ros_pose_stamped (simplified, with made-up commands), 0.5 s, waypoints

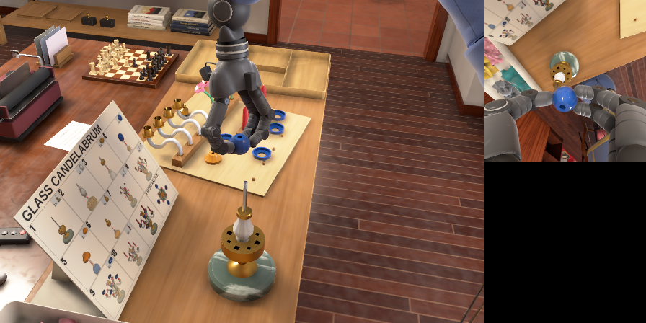R 582 -485 301, 2 26 -97, -95 -31 -10, 31, tips 0 -30 159, 15 23 160, -15 24 160. Base. Camera 961 223 861, -38 -71 -59, -89 46 3
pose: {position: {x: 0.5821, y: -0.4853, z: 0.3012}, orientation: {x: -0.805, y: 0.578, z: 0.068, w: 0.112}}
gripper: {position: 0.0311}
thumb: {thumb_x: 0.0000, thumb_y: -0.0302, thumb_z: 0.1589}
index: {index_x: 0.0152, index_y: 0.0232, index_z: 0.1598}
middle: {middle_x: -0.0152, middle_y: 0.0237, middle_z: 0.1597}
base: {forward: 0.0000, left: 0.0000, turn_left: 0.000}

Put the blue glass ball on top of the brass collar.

pose: {position: {x: 0.6000, y: -0.4208, z: 0.2909}, orientation: {x: -0.792, y: 0.594, z: 0.069, w: 0.122}}
gripper: {position: 0.0162}
thumb: {thumb_x: 0.0000, thumb_y: -0.0224, thumb_z: 0.1559}
index: {index_x: 0.0152, index_y: 0.0169, index_z: 0.1576}
middle: {middle_x: -0.0152, middle_y: 0.0175, middle_z: 0.1575}
base: {forward: 0.0001, left: 0.0001, turn_left: 0.000}
